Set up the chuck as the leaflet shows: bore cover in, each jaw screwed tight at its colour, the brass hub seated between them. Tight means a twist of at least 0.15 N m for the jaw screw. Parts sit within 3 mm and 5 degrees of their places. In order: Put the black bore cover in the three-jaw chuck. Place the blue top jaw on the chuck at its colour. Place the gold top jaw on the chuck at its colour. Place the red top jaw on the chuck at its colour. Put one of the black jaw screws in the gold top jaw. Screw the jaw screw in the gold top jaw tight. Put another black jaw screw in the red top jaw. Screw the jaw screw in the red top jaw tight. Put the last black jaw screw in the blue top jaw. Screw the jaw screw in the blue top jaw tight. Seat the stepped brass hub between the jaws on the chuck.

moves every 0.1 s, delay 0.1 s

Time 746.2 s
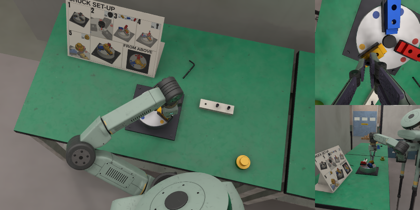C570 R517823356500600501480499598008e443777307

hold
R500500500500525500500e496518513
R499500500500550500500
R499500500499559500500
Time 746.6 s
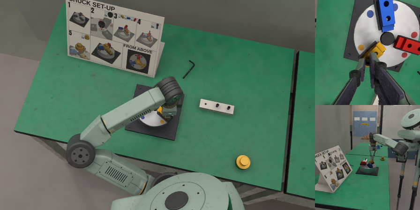C570 R517823356500600501505499600008e442780308

R499500500500559500500e499520515
R499500501500559500500e500505504
R499500501500560500500e500498499
R499500501500560500500e500497498
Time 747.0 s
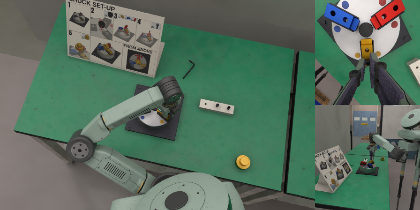C570 R516823357500600500581500559008e441789315

R499500501500560500500e500497498
R500500501500559500500e500503502
R500500501500560500500e500504503
R500500501500560500500e499501500
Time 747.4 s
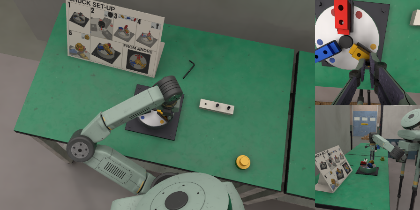C570 R516823357500600500597500476008e441788315

R500500501501561500500e500497498
R500500501500561500500e500495497
R500500501500559500500e500496497
R500500501500560499500e500503502
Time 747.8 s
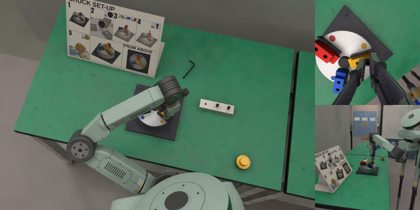C570 R516823357500600500542500409008e441788315

R500500501500560499500e500504503
R500500500500560500500e500501501
R500500500501560500500e500498498
R500500500501560500500e500500500
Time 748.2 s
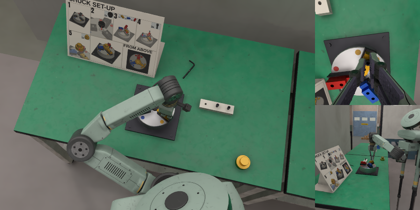C570 R517823357500600500455500411008e441788315

R500500500500559500500e500501501
R500500500500560500500e500501501
R500500500500561500500e500499499
R500500500500561500500e500497498
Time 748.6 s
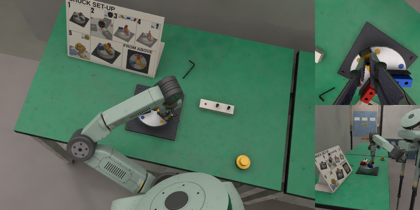C570 R517823357500600500402500478008e441789316

R500500500501556500514e500502501
R500500500501535500500e499503501
R500500500500513500500
hold
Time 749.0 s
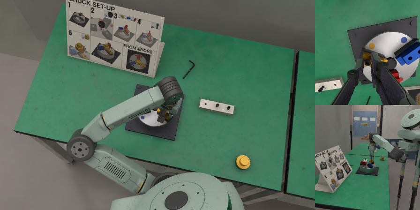C570 R517823357500600500409500542018e441789316

R500500500500496500500
R500500500500476500500
R500500500500453500500e503472480
R500499501500442500500e504472480
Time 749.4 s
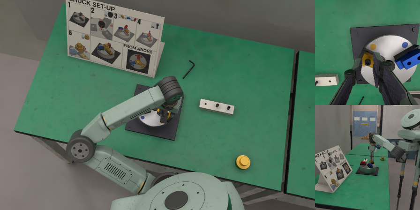C570 R517823357500600500402500519023e441787314

R500499501500440500500e503483488
R500500501500441499500e500496496
R500500501500441499500e499501499
R499500500500439500500e499502500
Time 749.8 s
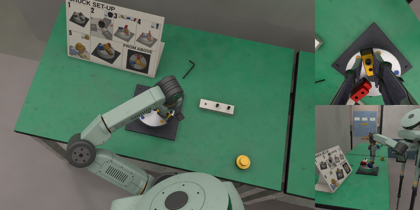C570 R517823357500600500424500436022e442779309

R499500500500441500500e499503501
R499500500500439500500e499504502
R500500500500440500500e500502502
R500500500500440500500e501496497
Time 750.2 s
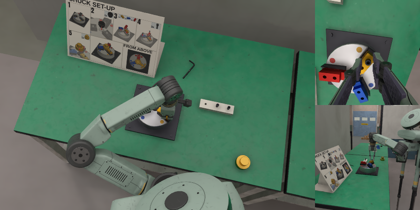C570 R516823357500600500502500400022e442780309

R499500500500440500500e501495496
R499500499500440500500e500498497
R500500499500440500500e500501500
R500500500500441500500e500502502
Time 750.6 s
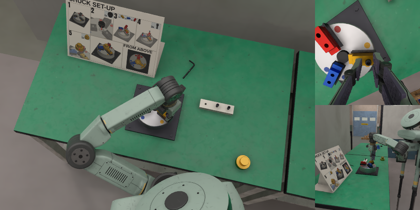C570 R516823357500600500579500439022e442778308

R500500500500440500500e499503502
R500500499500440500500e500500500
R500500499500440500500e500499499
R500500499500439500500e500499499
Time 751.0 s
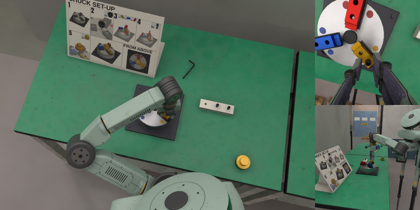C570 R516823357500600500598500522022e442779308

R500500500500439500500e500500500
R501500500499440500500e500500500
R501500500500441500500e501498499
R501500500500441500500e503490494
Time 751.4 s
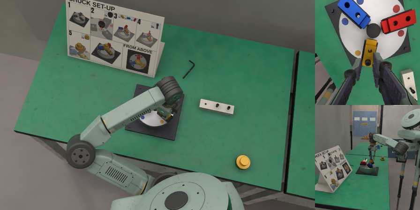C570 R516823357500600500544500590022e442779308

R500500499500443500477e504485489
R500500499500463500500
hold
hold
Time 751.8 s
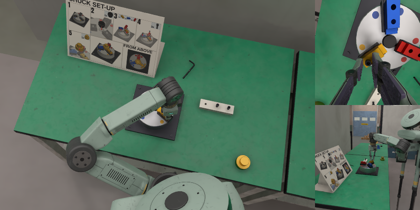C570 R516823356500600500481500598015e444774305

R500500500
hold
hold
hold
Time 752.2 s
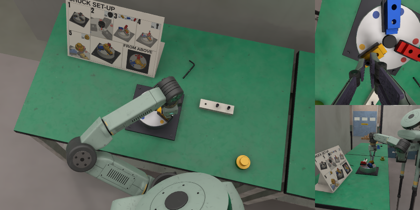C570 R517823357500600500481500598009e444774304

hold
hold
R500500500500524500500e494518513
R499500500500549500500
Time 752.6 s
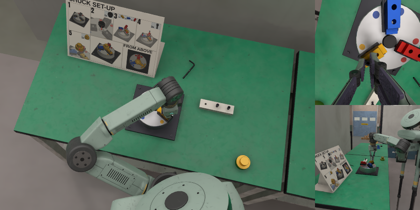C570 R517823357500600500484500599008e444774304

R499500500500559500500
R499500500500561500500
R499500501500560500500e498519513
R499500501500560500500e500505503
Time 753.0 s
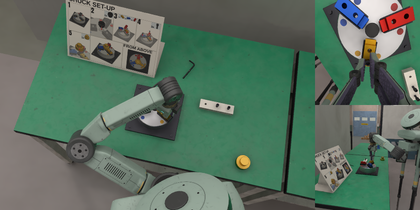C570 R516823357500600500565500576008e441787314

R499500501500560500500e500498498
R499500501500560500500e500496497
R500500501500560500500e500495497
R500500501500561500500e500501501
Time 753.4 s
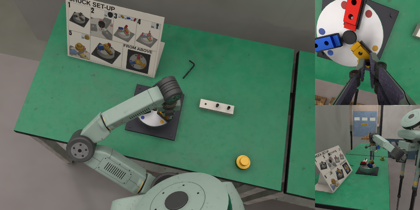C570 R516823357500600500600500498008e441788315

R500500501500561500500e500503503
R500500501500561500500e500501501
R500500501500560500500e500498499
R500500501500560500500e500496497
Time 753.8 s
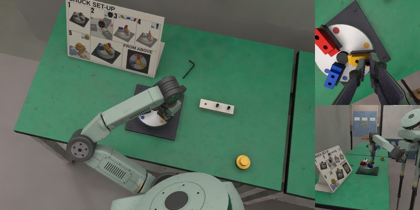C570 R516823357500600500561500420008e441789315

R500500501500560500500e500500500
R500500501500560500500e500502502
R500500500500561500500e500501501
R500500500500559500500e500498499
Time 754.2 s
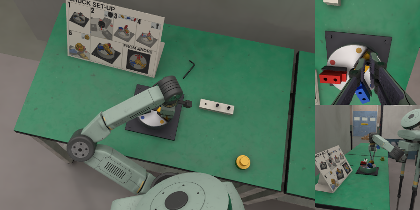C570 R517823357500600500476500403008e441789315

R500500500500560500500e500497498
R500500500500561500500e500500500
R500500500500560500500e500500500
R500500500500561500500e500500500
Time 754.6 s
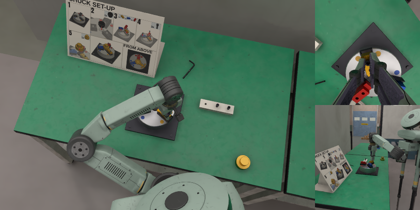C570 R517823357500600500410500457008e441788315

R500500500500561500500e500498499
R500500500500555500514e500497498
R500500500500535500513
Re499500499
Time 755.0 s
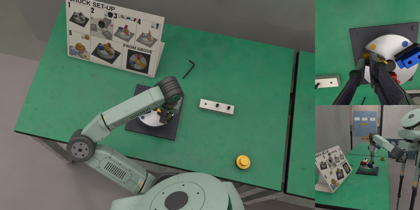C570 R517823357500600500407500537010e441788315

hold
hold
hold
R500500500500496500500
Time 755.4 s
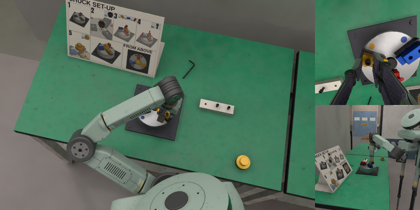C570 R517823357500600500409500542022e441788315

R500500500500476500500
R500500500500453500500e503472479
R500499501500442500500e503476482
R500499501500440500500e501491493
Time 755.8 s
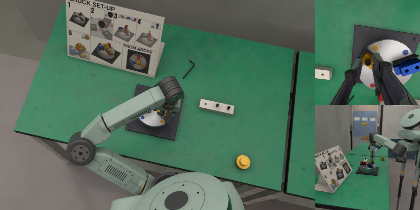C570 R517823357500600500400500497022e442782311

R500500501500439500500e499500499
R499500501500440500500e499500499
R499500500500439500500e499500499
R500500500500440500500e499501499
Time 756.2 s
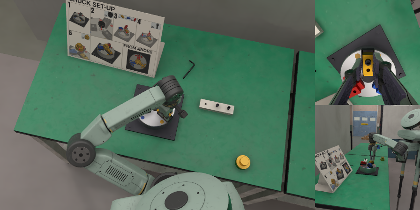C570 R517823357500600500439500421022e442779309

R500500500500439500500e499502500
R499500500500439500500e499503501
R499500500500440500500e500499498
R499500500500439500500e501497497
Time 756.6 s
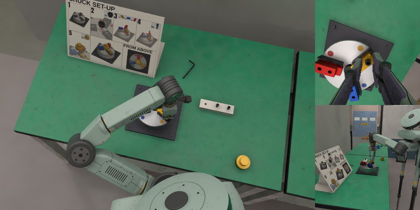C570 R516823357500600500524500403022e442780309

R500500500500441500500e501497498
R500500499500440500500e500499499
R499500499500441500500e500501500
R499500499500441500500e500502501
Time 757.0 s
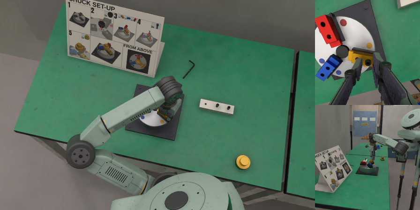C570 R516823357500600500590500457022e442779308

R500500500500439500500e500502502
R501500500500440500500e500502502
R501500499500441500500e500501501
R500500499499441500500e501495497
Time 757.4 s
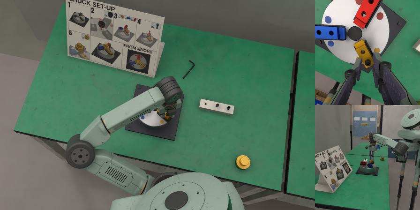C570 R516823357500600500590500543022e442779308

R500500499499439500500e502494497
R501500500500439500500e501498499
R501500500500440500500e502493495
R500500500500445500478e502493495
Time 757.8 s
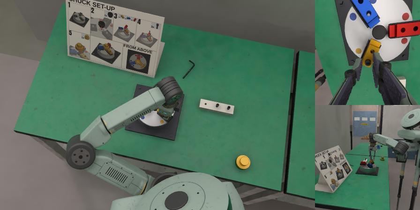C570 R517823357500600500523500597022e442778307

R500500500500465500500
R500500500500487500500
hold
hold
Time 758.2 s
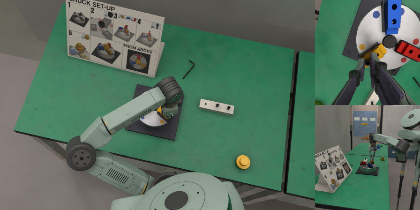C570 R517823357500600500480500598010e443775305

hold
hold
hold
hold
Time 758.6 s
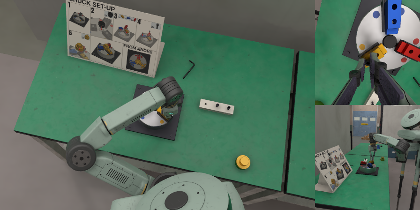C570 R517823357500600500481500598009e443775305

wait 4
R499499500
hold
hold
R499499500500524500500e496517513
R499499500500549500500
R499499500500559500500
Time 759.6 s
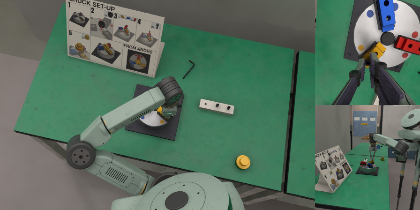C570 R517823357500600500504500600008e442778307

R499499500500560500500e497524517
R499499500500560500500e499513509
R499499500500560500500e500504503
R499499501500560500500e499501500
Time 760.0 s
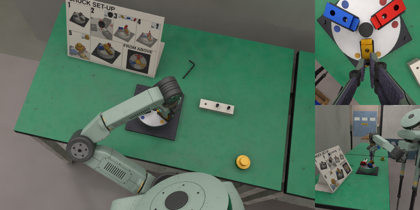C570 R516823357500600500580500559008e441788315

R499499501500560500500e500499499
R499499501500560500500e500497498
R499499501500560500500e500496497
R499499501500561500500e500499500
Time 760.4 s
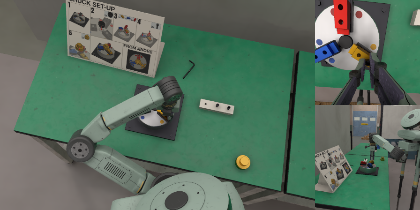C570 R516823357500600500597500475008e441789315

R500499501500559500500e500500501
R500499501500559500500e500500501
R500499501500561500500e500498499
R500499501500559499500e500498498
